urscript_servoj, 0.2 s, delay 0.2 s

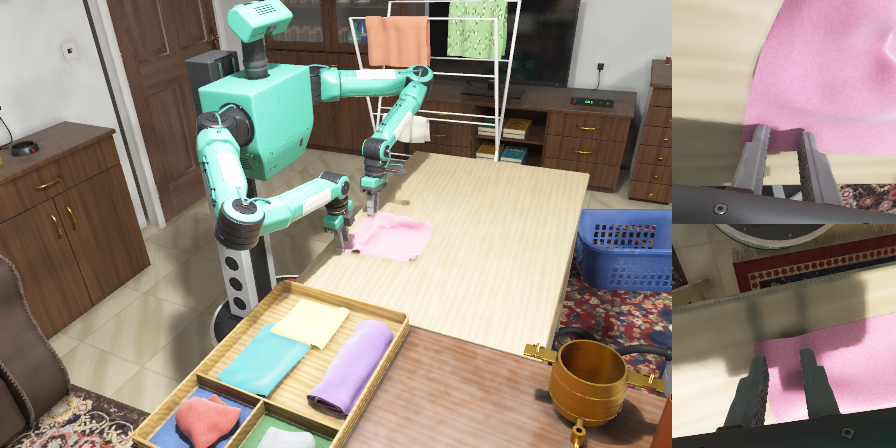R joints 76 46 -100 130 -110 72 86, 394 -130 805, 0 16 -99, -2 99 16, 26. L joints 87 38 -114 129 70 -60 96, 390 89 798, 0 -21 -98, 1 -98 21, 24. Torso joints 591. Base. Camera 1078 -1316 1668, -44 74 -51, 88 48 -7
servoj([1.3251, 0.8089, -1.7518, 2.2769, -1.9279, 1.2520, 1.4947]) # right
rq_move(194) # right
servoj([1.5207, 0.6620, -1.9954, 2.2502, 1.2192, -1.0406, 1.6691]) # left
rq_move(199) # left
set_torso([0.591])
set_base([0.000, 0.000, 0.0000])

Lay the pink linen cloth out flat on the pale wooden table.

servoj([1.4227, 0.7255, -1.6887, 2.2191, -1.7833, 1.3809, 1.4963]) # right
rq_move(176) # right
servoj([1.5192, 0.6616, -1.9960, 2.2485, 1.2180, -1.0388, 1.6684]) # left
set_base([0.000, 0.000, 0.0001])
